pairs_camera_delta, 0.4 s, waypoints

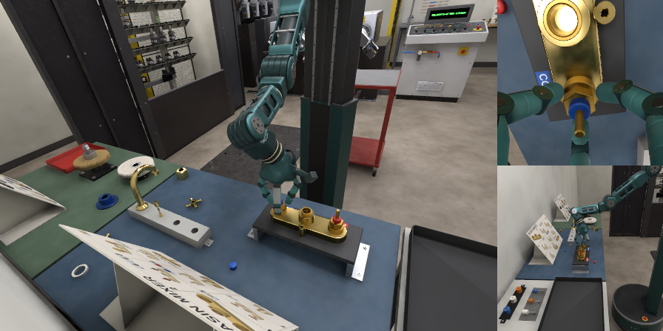R 84 102 661, 10 84 53, -93 27 -24, 36, tips 0 -27 152, 23 13 152, -23 13 152. Base. Camera 568, -10 -84 -54

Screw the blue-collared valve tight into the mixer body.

position x=+0 y=+0 z=+0 rotation rx=-1.2 ry=-10.5 rz=-7.0 grip=+1 thumb thumb_x=+0 thumb_y=+1 thumb_z=+0 index index_x=+0 index_y=+0 index_z=+0 middle middle_x=+0 middle_y=+1 middle_z=+0 | base forward=+0 left=+0 turn_left=+0.0
